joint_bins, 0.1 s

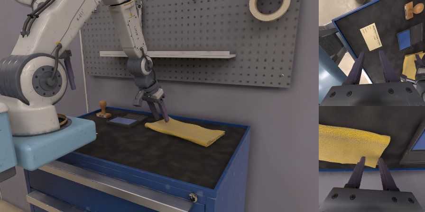R joints 5 33 124 2 -7 2, 755 -229 992, 50 -5 -87, 15 99 3, 36. L joints -38 -3 133 0 42 -69, 516 3 1132, 11 -8 -99, 95 -28 13, 40. Torso joints 803. Camera -28 -651 1272, 85 47 -25, 48 -88 -2

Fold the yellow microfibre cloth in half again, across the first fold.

128 129 127 127 127 128 114 128 128 128 128 128 128 127 128
